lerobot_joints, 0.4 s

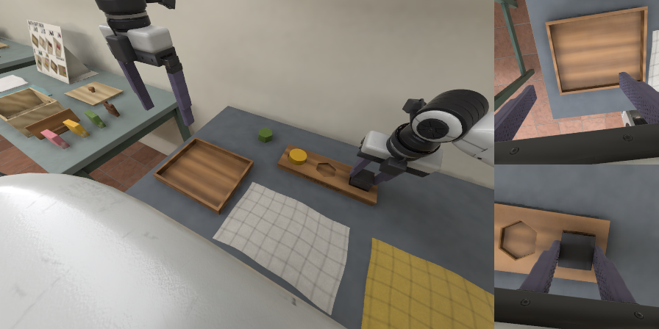R joints 84 31 -84 95 69 -86 65, 555 -124 59, 31 -1 -95, -1 -100 1, 49. L joints -8 118 21 109 121 -92 27, 363 389 220, 0 0 -100, 0 -100 0, 128. Torso joints 336. Base. Camera 138 37 450, 56 31 -76, 48 -88 0
{"right_j1.pos": 84.5, "right_j2.pos": 30.6, "right_j3.pos": -83.7, "right_j4.pos": 95.2, "right_j5.pos": 69.1, "right_j6.pos": -86.5, "right_j7.pos": 64.6, "right_grip.pos": 39, "left_j1.pos": -7.6, "left_j2.pos": 118.4, "left_j3.pos": 21.5, "left_j4.pos": 109.4, "left_j5.pos": 120.7, "left_j6.pos": -91.6, "left_j7.pos": 27.3, "left_grip.pos": 100, "t1.pos": 335.5, "forward.pos": 0.0, "left.pos": 0.0, "turn_left.pos": 0.0}

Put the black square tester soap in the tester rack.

{"right_j1.pos": 84.2, "right_j2.pos": 30.7, "right_j3.pos": -83.7, "right_j4.pos": 94.6, "right_j5.pos": 68.8, "right_j6.pos": -86.0, "right_j7.pos": 64.1, "right_grip.pos": 35, "left_j1.pos": -7.5, "left_j2.pos": 118.4, "left_j3.pos": 21.5, "left_j4.pos": 109.4, "left_j5.pos": 120.6, "left_j6.pos": -91.6, "left_j7.pos": 27.3, "left_grip.pos": 100, "t1.pos": 335.6, "forward.pos": 0.0, "left.pos": 0.0, "turn_left.pos": 0.0}
